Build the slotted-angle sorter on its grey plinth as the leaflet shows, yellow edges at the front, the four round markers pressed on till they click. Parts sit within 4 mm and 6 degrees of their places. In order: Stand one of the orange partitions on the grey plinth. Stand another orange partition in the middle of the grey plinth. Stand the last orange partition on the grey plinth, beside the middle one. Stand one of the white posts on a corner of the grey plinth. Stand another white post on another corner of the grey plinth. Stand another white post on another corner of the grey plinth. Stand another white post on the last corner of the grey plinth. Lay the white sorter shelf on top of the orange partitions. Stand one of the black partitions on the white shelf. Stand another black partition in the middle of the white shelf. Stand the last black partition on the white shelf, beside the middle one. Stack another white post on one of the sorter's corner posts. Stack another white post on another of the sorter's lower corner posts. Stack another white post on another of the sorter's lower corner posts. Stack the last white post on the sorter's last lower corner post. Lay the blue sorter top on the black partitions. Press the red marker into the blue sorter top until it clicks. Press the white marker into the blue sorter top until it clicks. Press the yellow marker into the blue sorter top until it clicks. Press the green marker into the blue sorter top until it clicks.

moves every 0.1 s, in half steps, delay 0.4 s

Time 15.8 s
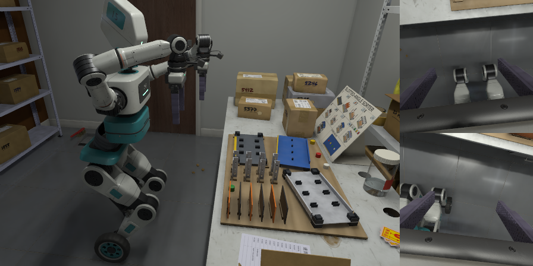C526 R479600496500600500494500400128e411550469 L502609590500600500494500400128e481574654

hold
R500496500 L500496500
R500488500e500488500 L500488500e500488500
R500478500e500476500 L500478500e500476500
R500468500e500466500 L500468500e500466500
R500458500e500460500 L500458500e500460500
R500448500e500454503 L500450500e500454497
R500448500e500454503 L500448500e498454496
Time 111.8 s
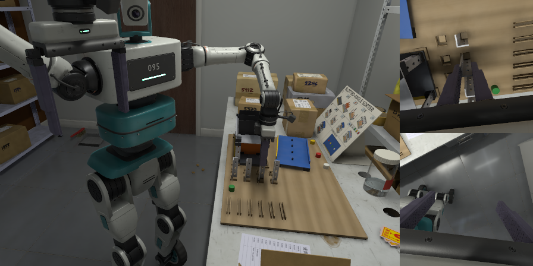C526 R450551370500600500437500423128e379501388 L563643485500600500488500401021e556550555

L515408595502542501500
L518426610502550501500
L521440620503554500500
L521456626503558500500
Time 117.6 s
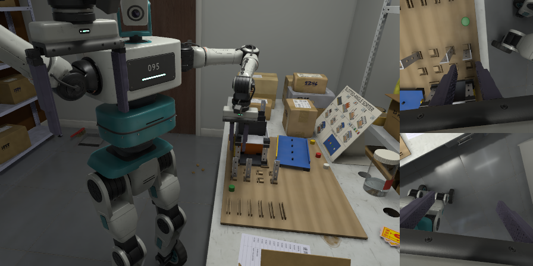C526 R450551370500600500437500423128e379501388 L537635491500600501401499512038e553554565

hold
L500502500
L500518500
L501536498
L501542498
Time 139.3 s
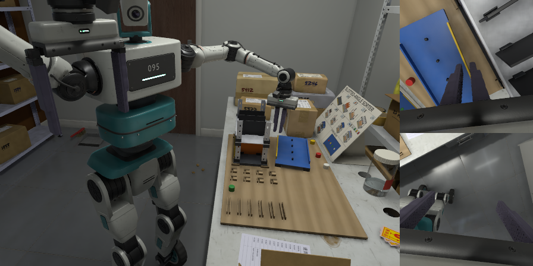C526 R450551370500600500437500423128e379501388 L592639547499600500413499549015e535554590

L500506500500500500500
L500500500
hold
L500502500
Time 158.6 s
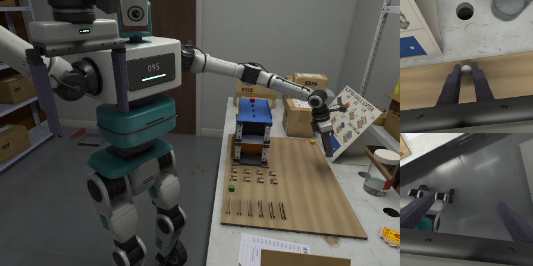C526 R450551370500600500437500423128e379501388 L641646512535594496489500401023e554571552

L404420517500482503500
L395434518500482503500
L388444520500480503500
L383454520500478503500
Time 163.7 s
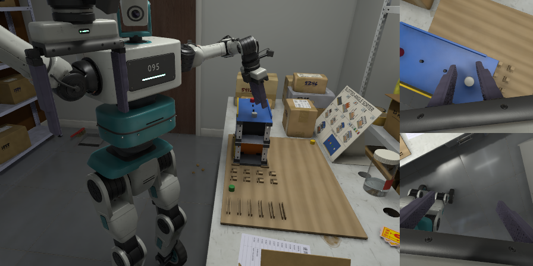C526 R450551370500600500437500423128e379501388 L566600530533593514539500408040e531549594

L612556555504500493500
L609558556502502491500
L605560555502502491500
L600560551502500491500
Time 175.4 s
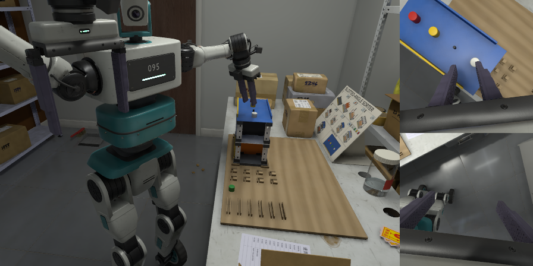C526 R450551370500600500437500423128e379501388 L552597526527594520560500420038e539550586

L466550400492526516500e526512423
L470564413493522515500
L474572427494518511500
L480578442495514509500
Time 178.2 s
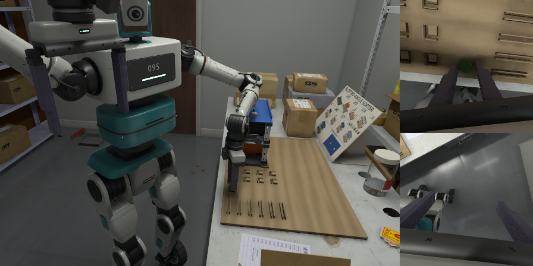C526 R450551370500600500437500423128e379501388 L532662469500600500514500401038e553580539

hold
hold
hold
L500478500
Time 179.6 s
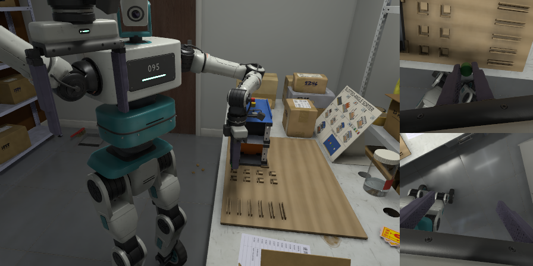C526 R450551370500600500437500423128e379501388 L533637472501600499514499401023e556569545

L539436601
L541452611
L542466617
L541476614
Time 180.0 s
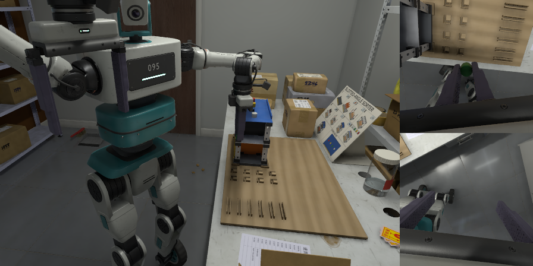C526 R450551370500600500437500423128e379500388 L538614485501600499514499401023e555557558

L540482610
L539488604
L537496597
L533504589
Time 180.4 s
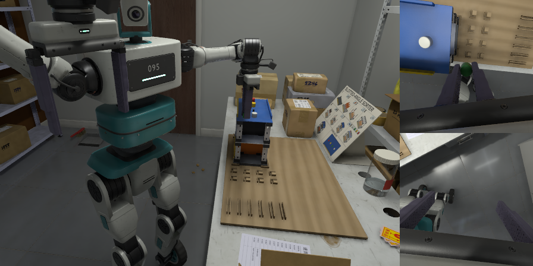C526 R450551370500600500437500423128e379501388 L547602508501600499514499401023e542551582

L529512575
L519520549
L511524527e481502510
L504518511
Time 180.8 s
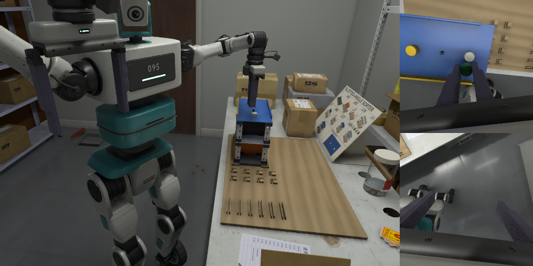C526 R450551370500600500437500423128e379501388 L554600528500600499514499401023e525549598

hold
L500500500
hold
L501502498
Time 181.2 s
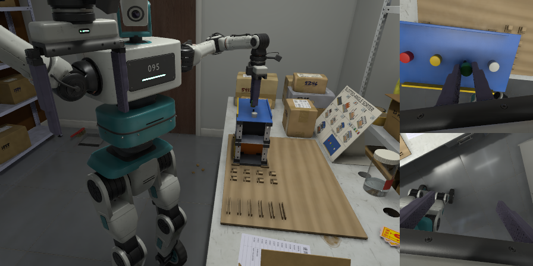C526 R450551370500600500437500423128e379501388 L560603542500600499514499401023e517548603

L501512498502498501500
L500522500
L500526500
L500524500
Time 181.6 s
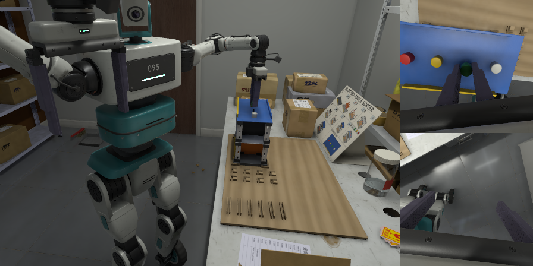C526 R450551370500600500437500423128e379501388 L560604543501600500514500401023e516548604

L500526500
L500526500
L500518500
hold
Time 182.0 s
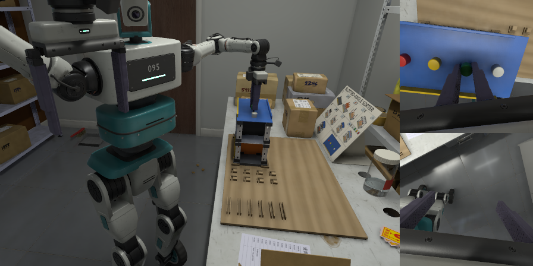C526 R450551370500600500437500423128e379501388 L560608543500600501515501401023e517547603

L499508502
L497500500
L498494499
L500490500
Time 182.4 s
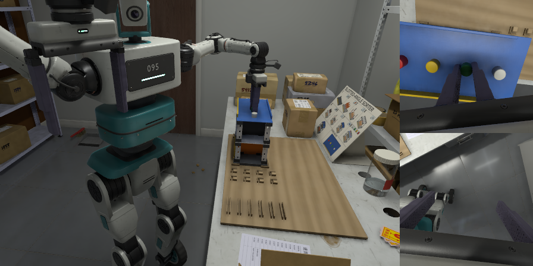C526 R450551370500600500437500423128e379501388 L560611543501600500515500401023e516547604

hold
hold
hold
L498502499
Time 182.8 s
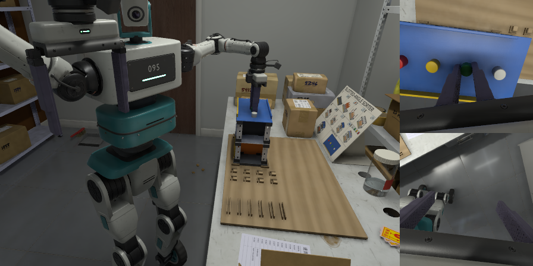C526 R450551370500600500437500423128e379501388 L560611543500600500515500401023e516547604

L498506499500500500514
L500504500500500500513
hold
hold
hold
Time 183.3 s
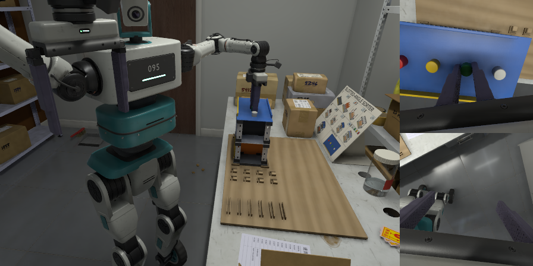C526 R450551370500600500437500423128e379501388 L560610543500600500515500401023e516547604

hold
hold
hold
L500484500
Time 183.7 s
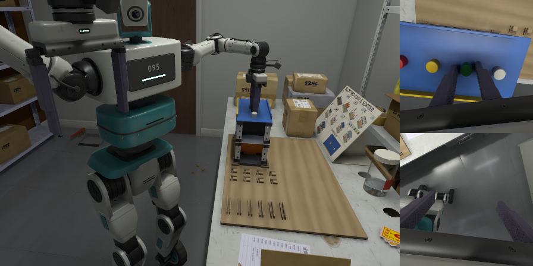C526 R450551370500600500437500423128e379501388 L560611543500600500515500401036e516547604

L497464500500500500540
L491446495500500500540
L482436490500500500540
L471430484502500501540
L464428481502500501536
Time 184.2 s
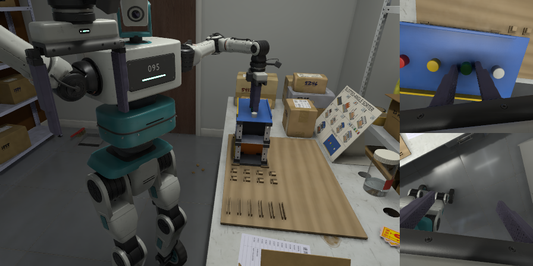C526 R450551370500600500437500423128e379501388 L560608543500600500515500401036e516547604

L464432481
L466438482
L473454486
L482470490e513494490
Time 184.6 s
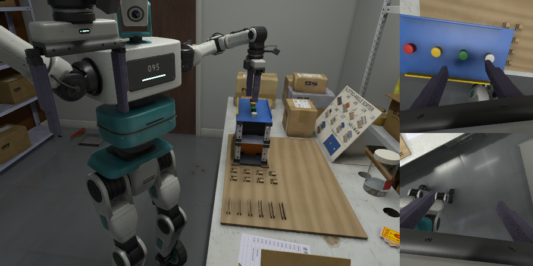C526 R450551370500600500437500423128e379501388 L555594540500600500515500401076e518547603

L491486495e504492498
L497496497
hold
hold
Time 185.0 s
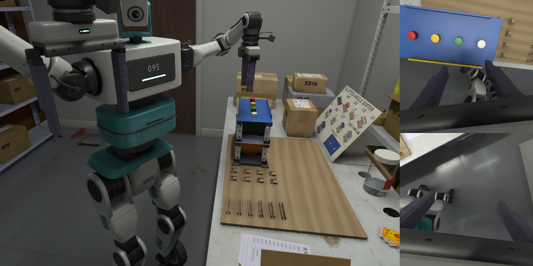C526 R450551370500600500437500423128e379501388 L549583537501600500515500401076e523548600

hold
hold
hold
hold
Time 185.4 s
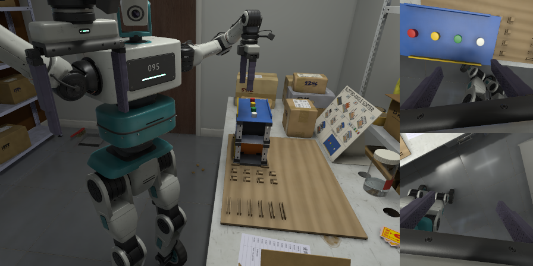C526 R450551370500600500437500423128e379501388 L548581536500600500515500401100e524547599

hold
hold
hold
hold
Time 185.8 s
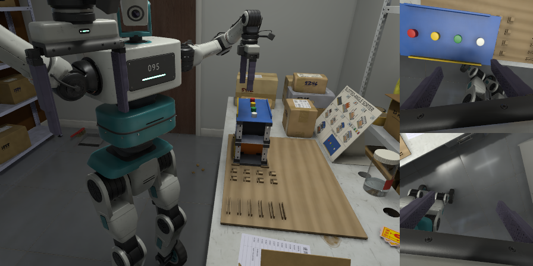C526 R450551370500600500437500423128e379501388 L548581536500600500515500401100e524547599

hold
hold
hold
hold
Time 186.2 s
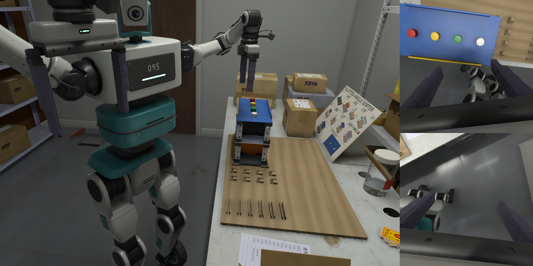C526 R450551370500600500437500423128e379501388 L548581536500600500515500401100e524547599

done
